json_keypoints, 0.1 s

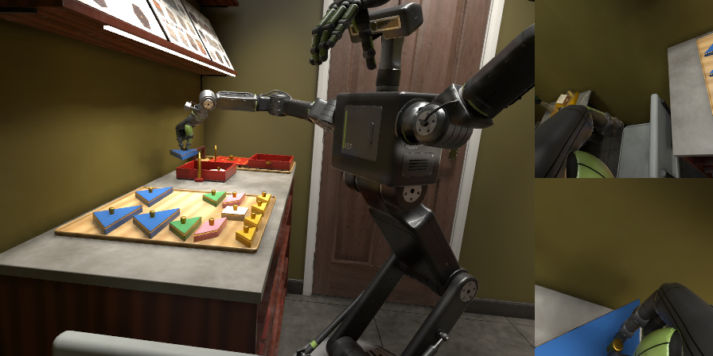R 487 -650 1002, 0 0 -100, 67 -74 0, 2, tips 17 34 124, 17 57 126, 6 45 63, -10 43 56, -22 42 51. L 343 253 1276, 0 0 -100, -100 0 0, 96, tips 15 12 123, 21 -106 124, 4 -106 125, -13 -107 122, -28 -104 102. Base. Camera 705 789 1196, -38 -90 -22, -93 38 4
{"right": {"points": [486.2, -649.9, 1122.4, 479.3, -641.6, 1002.4, 493.7, -657.6, 1002.4], "thumb": [16.8, 34.3, 124.3], "index": [16.6, 57.2, 126.2], "middle": [6.3, 44.6, 63.1], "ring": [-10.5, 42.6, 56.2], "little": [-21.8, 41.5, 51.1]}, "left": {"points": [342.9, 253.1, 1395.6, 284.8, 253.0, 1275.6, 400.8, 253.2, 1275.5], "thumb": [15.0, 12.0, 123.1], "index": [21.1, -105.7, 124.2], "middle": [4.0, -106.2, 125.3], "ring": [-12.6, -106.9, 121.5], "little": [-28.2, -104.4, 102.2]}, "base": [0.0, 0.0, 0.000]}

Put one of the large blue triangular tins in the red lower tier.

{"right": {"points": [476.3, -667.9, 1123.3, 470.9, -659.7, 1003.3, 481.9, -676.4, 1003.3], "thumb": [18.3, 48.9, 119.4], "index": [18.8, 41.8, 119.7], "middle": [6.3, 44.7, 63.1], "ring": [-10.7, 42.9, 55.9], "little": [-21.3, 41.5, 51.1]}, "left": {"points": [342.8, 253.1, 1395.6, 284.8, 252.9, 1275.6, 400.8, 253.0, 1275.6]}}
